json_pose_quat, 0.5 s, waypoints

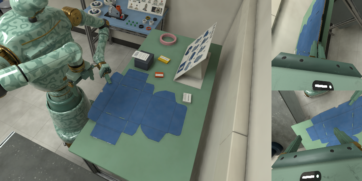R 445 -99 1055, 0 0 -100, 0 100 0, 110. L 392 140 809, 78 -53 -32, -42 -6 -91, 3. Base. Camera 954 -462 1726, -32 54 -78, 87 50 -1
{"right": {"position": [0.445, -0.099, 1.055], "rotation": [0.000, 0.000, 1.000, -0.001], "gripper": 0.110}, "left": {"position": [0.392, 0.140, 0.809], "rotation": [0.195, -0.480, 0.656, -0.549], "gripper": 0.003}, "base": [0.000, 0.000, 0.000]}

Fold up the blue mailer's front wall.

{"right": {"position": [0.445, -0.100, 1.056], "rotation": [-0.001, 0.000, 1.000, 0.000]}, "left": {"position": [0.402, 0.141, 0.821], "rotation": [0.087, -0.559, 0.666, -0.487], "gripper": 0.000}}
